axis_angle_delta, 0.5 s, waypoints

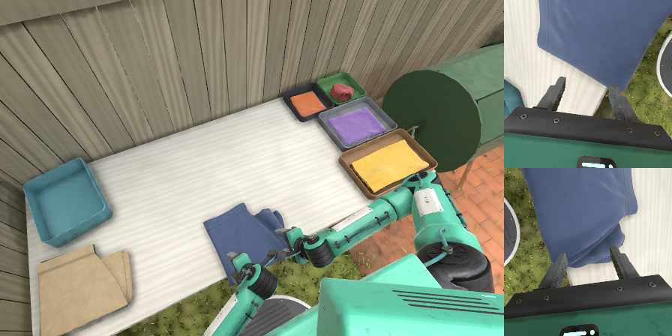R 370 -133 98, 54 18 -82, 84 0 54, 68. L 368 55 98, 52 17 -84, -84 -8 -54, 69. Base. Camera 161 115 1067, 47 -25 -85, -44 -90 2

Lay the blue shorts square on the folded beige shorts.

right position: -5.9 0.1 -7.2; rotation: -0.01 -1.00 -0.02 33.9
left position: -6.1 0.1 -6.8; rotation: 0.12 -0.99 -0.08 34.3
base: 0.0 0.0 0.0
